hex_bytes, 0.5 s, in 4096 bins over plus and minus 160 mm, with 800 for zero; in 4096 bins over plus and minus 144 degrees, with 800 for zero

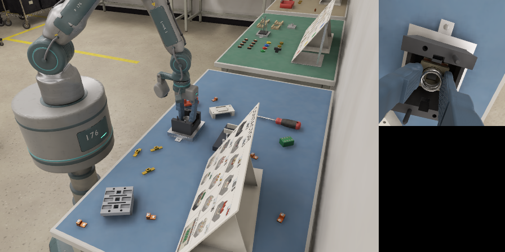R -38 673 1028, 0 100 2, -91 -1 42, 29. Base. Camera 732, -1 57 82, 100 2 0

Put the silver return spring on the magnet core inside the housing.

8038077EF80080080081F800800800
